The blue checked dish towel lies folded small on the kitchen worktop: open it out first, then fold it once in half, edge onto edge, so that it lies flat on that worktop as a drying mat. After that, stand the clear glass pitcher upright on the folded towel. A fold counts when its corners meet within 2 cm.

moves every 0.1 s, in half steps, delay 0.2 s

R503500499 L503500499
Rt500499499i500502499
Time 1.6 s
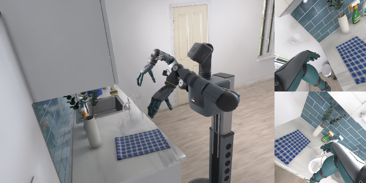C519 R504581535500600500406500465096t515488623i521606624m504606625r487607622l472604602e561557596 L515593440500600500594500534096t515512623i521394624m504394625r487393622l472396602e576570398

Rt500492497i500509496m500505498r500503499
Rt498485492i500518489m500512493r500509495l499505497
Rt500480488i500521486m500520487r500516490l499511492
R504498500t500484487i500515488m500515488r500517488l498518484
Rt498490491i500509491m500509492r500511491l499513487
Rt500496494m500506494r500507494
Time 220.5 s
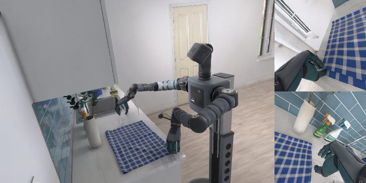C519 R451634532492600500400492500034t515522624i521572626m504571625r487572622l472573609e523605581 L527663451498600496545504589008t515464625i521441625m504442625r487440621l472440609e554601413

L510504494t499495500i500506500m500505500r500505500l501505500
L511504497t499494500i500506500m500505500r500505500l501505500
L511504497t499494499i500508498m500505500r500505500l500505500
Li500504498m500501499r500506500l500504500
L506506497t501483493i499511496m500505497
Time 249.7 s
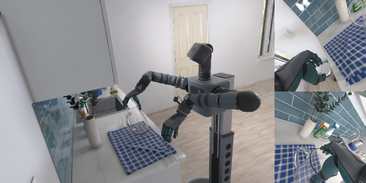C519 R473611498493600502404493529096t516488622i522602626m503596627r488595623l472597606e513574556 L524629434493600497593507535032t515477625i521430625m504430625r488429622l473427609e592569392

R504528497498498499500
R504520502
R503506504
Rt497512502i497483503m502483498r500497500
hold
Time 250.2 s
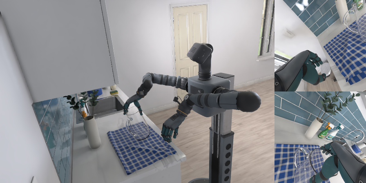C519 R474617493493600501404493525096t516488622i522602626m503596627r488594623l472597606e511576553 L524629434493600497593507535032t515477625i521430625m504430625r488429622l473427609e592569392

hold
R509504505499500502500
R518504509497500505500
R521506511496500507500
R521506511496500507500
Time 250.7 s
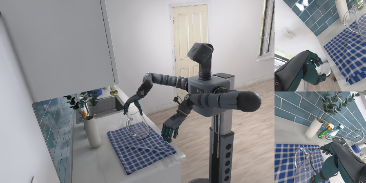C519 R474617493492600501404492525096t516488622i522602625m503596627r487594623l472597606e511577554 L524629434493600497593507535032t515477625i521430625m504430625r488429622l473427609e592569392

R521506511496500507500
R521508511496500507500
R521508511496500507500
R521508511496500507500
R519510510496500507500
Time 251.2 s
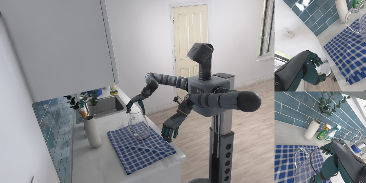C519 R479618495482598497405484526096t516488622i522602625m503596627r487594623l472597606e512577558 L524629434493600497593507535032t515477625i521430625m504430625r488429622l473427609e592569392

R518510509496502507500
R511508508
hold
hold
hold
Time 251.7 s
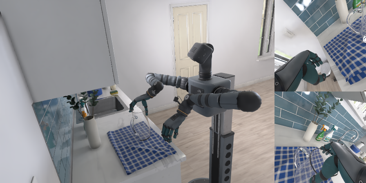C519 R483618497475596494406477527096t516488622i522602625m503596627r487594623l472597606e513578560 L524629434493600497593507535032t515477625i521430625m504430625r488429622l473427609e592569392

R503494504500500500500
hold
hold
R504496502
hold
R504494502
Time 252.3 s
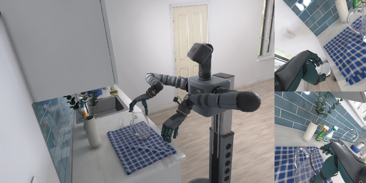C519 R483618497475597494406477527096t516488622i522602625m503596627r487594623l472597606e513578560 L524629434493600497593507535032t515477625i521430625m504430625r488429622l473427609e592569392

hold
hold
hold
R504494502
hold
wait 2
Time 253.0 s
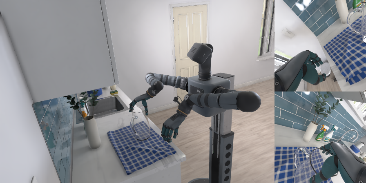C519 R483618497475596494406477527096t516488622i522602625m503596627r487594623l472597606e513578560 L524629434493600497593507535032t515477625i521430625m504430625r488429622l473427609e592569392

R502500501t498512503i497486503m502486499
Rt498505502i499494502m501494500r500499500
Rt500501500i500501500m500501500r500501500
Rt500501500i500502499l500501499
Rt501502501i500503499m500502500r500502500l500502499
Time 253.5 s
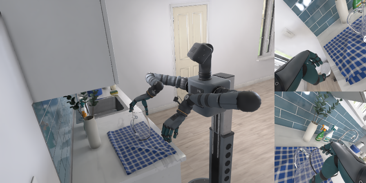C519 R483618497474596493406477527096t515483621i522601626m503596627r487594623l472597606e513578560 L524629434493600497593507535032t515477625i521430625m504430625r488429622l473427609e592569392

Rt500499500i500503499m500502500r500503500l500503499
Rt500498500i500507498m500505500r500506500l500504498
Rt500493497i500512494m500512496r500515497l501506496
Rt500489493i499516490m501517492r501517494l500511492
Rt501487490i499517489m501515491r501516492l499517488
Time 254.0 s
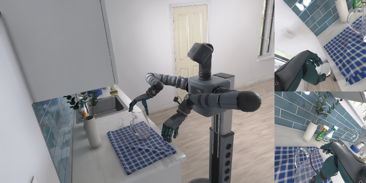C519 R483618497475597494406477527096t515481621i522607624m503601627r487600623l473600605e513578560 L524629434493600497593507535032t515477625i521430625m504430625r488429622l473427609e592569392

Rt502491490i500510492m501511492
Rt504495493i500503497m500507495r500508494
Rt498498495i500498500l499504496
Ri500498501
Rt494500498
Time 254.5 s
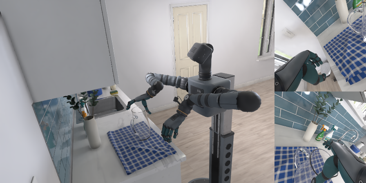C519 R483618497475597494406477527096t518466608i521623613m504621616r488620613l472617593e513578560 L524629434493600497593507535032t515477625i521430625m504430625r488429622l473427609e592569392

Rt496499498
Rt498498497
hold
Rt501497497
hold
Rt502497497
Rt503501502
Rt504505506
Rt503507508
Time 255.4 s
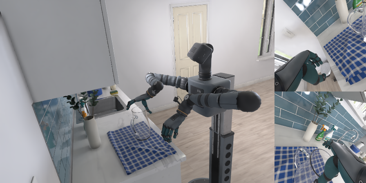C519 R483618497475597494406477527096t513465606i521621614m504622615r488622611l472616593e513578560 L524629434493600497593507535032t515477625i521430625m504430625r488429622l473427609e592569392

hold
Rt501504503
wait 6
R501498503501500498500
hold
hold
R504500502
hold
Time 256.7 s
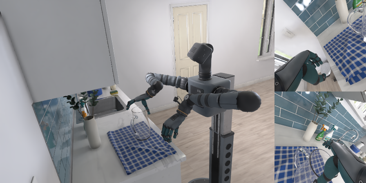C519 R482618497476597494406478527096t515472614i521621614m504622615r488622611l472616593e513578561 L524629434493600497593507535032t515477625i521430625m504430625r488429622l473427609e592569392

R502488501e503488499
R502474501e507472499
R503456499e510462498
R504442502e516454499
R505434512e522452509
R508436523501500498500e526454518
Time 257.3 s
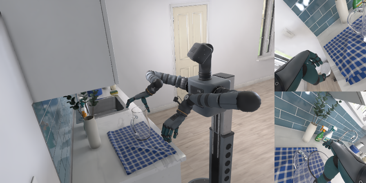C519 R483614497476597494406478527096t515472614i521621614m504622615r488622611l472616593e514573561 L524629434493600497593507535032t515477625i521430625m504430625r488429622l473427609e592569392

R514442546502500496500e531468536
R521448568503500495500e532486555
R523452577503500495500e540488562
R521456576504500493500e542490558
R519466562
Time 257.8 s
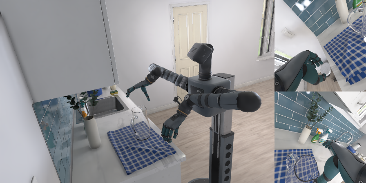C519 R486596506478597495406480527096t515472614i521621614m504622615r488622611l472616593e522563569 L524629434493600497593507535032t515477625i521430625m504430625r488429622l473427609e592569392

R515474544504502497500
R508486523
R503494508501500498500
hold
R504500500
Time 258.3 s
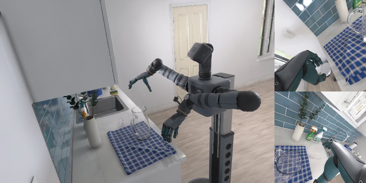C519 R490588521481598498405483527096t515472614i521621614m504622615r488622611l472616593e530562580 L524629434493600497593507535032t515477625i521430625m504430625r488429622l473427609e592569392

R504500500
hold
hold
hold
hold
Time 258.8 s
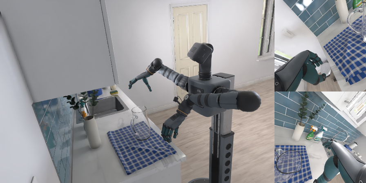C519 R490588521482598498405483526096t515472614i521621614m504622615r488622611l472616593e530563580 L524629434493600497593507535032t515477625i521430625m504430625r488429622l473427609e592569392

hold
hold
hold
hold
hold
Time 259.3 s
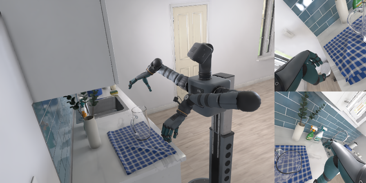C519 R490588521482598498405483526096t515472614i521621614m504622615r488622611l472616593e530563580 L524629434493600497593507535032t515477625i521430625m504430625r488429622l473427609e592569392

done
